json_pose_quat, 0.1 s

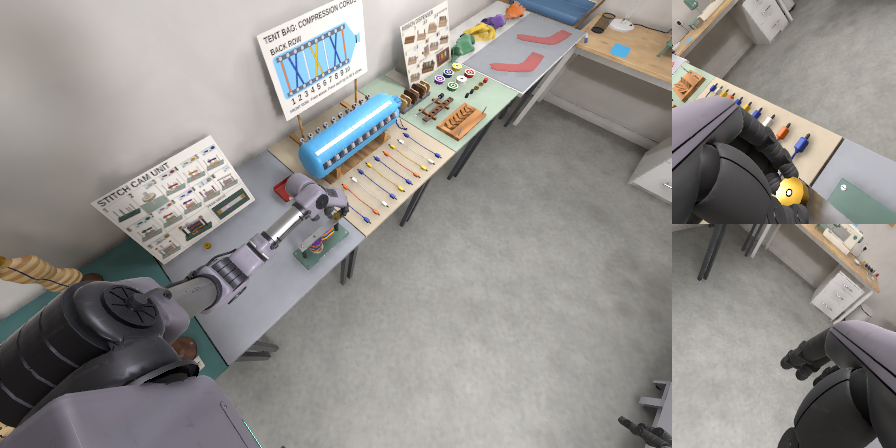R 455 -425 329, 0 0 -100, 100 0 0, 96, tips 15 -12 123, 26 105 124, 5 106 125, -16 106 122, -40 102 103. L 528 366 129, 0 0 -100, -91 41 0, 18, tips 16 -29 124, 22 -63 125, 5 -61 125, -12 -43 55, -28 -40 51. Base. Head 45 62. Camera 205 46 916, 33 33 -88, 71 -71 0
{"right": {"position": [0.455, -0.425, 0.329], "rotation": [0.000, -0.707, -0.707, 0.000], "gripper": 0.096, "thumb": [0.015, -0.012, 0.123], "index": [0.026, 0.105, 0.124], "middle": [0.005, 0.106, 0.125], "ring": [-0.016, 0.106, 0.122], "little": [-0.040, 0.102, 0.103]}, "left": {"position": [0.528, 0.366, 0.129], "rotation": [0.000, -0.544, 0.839, 0.002], "gripper": 0.018, "thumb": [0.016, -0.029, 0.124], "index": [0.022, -0.063, 0.125], "middle": [0.005, -0.061, 0.125], "ring": [-0.012, -0.043, 0.055], "little": [-0.028, -0.040, 0.051]}, "base": [0.000, 0.000, 0.000], "head": [0.786, 1.083]}

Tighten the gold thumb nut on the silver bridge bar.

{"left": {"position": [0.529, 0.365, 0.129], "rotation": [-0.004, -0.418, 0.909, 0.002], "gripper": 0.003, "thumb": [0.016, -0.045, 0.120], "index": [0.021, -0.056, 0.123], "middle": [0.005, -0.052, 0.121], "ring": [-0.012, -0.042, 0.056], "little": [-0.027, -0.040, 0.051]}, "head": [0.788, 1.080]}
